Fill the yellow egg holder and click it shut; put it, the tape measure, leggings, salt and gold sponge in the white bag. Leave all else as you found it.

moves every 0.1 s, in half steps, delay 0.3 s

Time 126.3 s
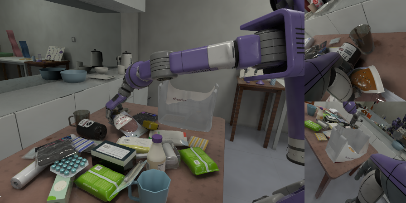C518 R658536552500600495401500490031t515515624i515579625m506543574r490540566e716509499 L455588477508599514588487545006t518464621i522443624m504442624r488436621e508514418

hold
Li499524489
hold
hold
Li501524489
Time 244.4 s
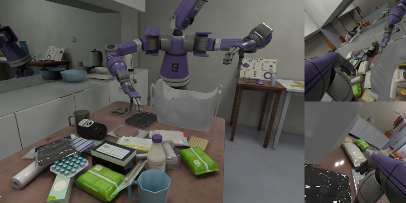C518 R479591508506599490564488424096t515488623i521603625m504606626r487607622e430517591 L602520494476597490589526537083t515502625i521404625m503404625r487404622e659497572

R518508513511468503500
R525518507511472503500
R518516502507484502500
hold
hold
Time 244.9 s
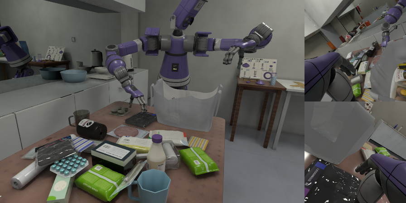C518 R482592513504600502585498447096t515488623i521603625m504606626r487607622e433519586 L602520494476597490589525537083t515502625i521404625m503404625r487404622e659497572

hold
hold
hold
Rt500498499i500505498m500501499
Rt500491497i500512495m500506497r500503498
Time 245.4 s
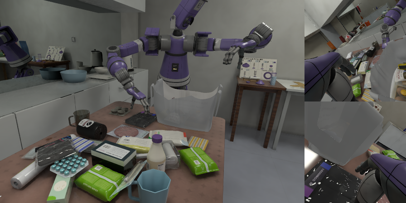C518 R484593514503600504587500450096t515488623i521603625m504606626r487607622e434520585 L602520494476597490589526537083t515502625i521404625m503404625r487404622e659497572

Rt499484492i500523487m500513492r500510494
Rt500481488i500520487m500518488r500516490
Rt501485488i500515487m500517487r500517488
Rt502492491m500511490r501510492
Rt501496496m500505495r500508493
Rt498499498
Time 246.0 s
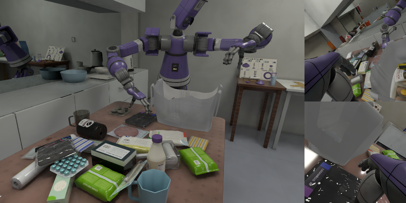C518 R484593514503600504587500450096t514472615i521623616m504619618r487617616e434520585 L602520494476597490589526537083t515502625i521404625m503404625r487404622e659497572

Rt499500499
R508526506501498501500
R521560511501496501500e516522488
R522576512e520530487
R512570508499498501500
